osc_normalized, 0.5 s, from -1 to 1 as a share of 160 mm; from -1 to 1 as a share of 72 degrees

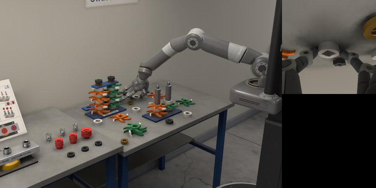R 856 140 25, 50 -22 -84, 45 89 3, 52, tips 0 -40 176, 30 125 157, 0 36 178, -30 121 160. Base. Camera -705 1824 903, 63 -70 -35, -74 -67 1

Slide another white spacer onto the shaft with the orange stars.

[0.004, 0.000, -0.006, 0.000, 0.000, 0.000, 0.58, 0.000, 0.064, -0.018, 0.000, -0.051, 0.041, 0.000, -0.109, -0.030, 0.000, -0.056, 0.049, 0.000, 0.000, 0.000]
